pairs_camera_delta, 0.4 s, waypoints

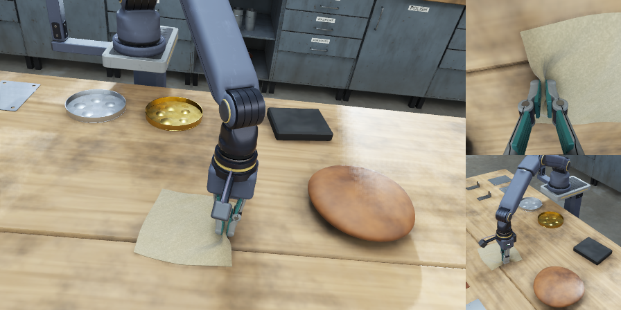R -12 119 653, -11 80 59, -98 -17 5, 6. Camera 499, 11 -80 -59

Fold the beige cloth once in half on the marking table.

position x=-2 y=-8 z=-4 rotation rx=+0.0 ry=+3.0 rz=-4.0 grip=-6
